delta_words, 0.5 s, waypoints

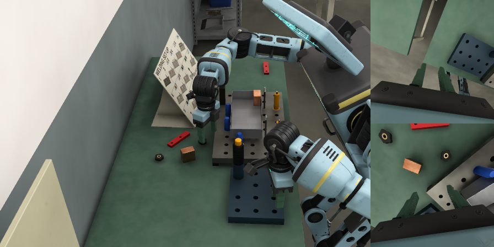R 7 1045 1365, 0 100 -1, 58 0 82, 72. L 186 928 903, -1 100 0, -6 0 100, 31. Base. Camera 1165, -4 59 81, 100 7 0

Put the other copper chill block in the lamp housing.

R left 82 down 47 near 1 cw 36 L right 0
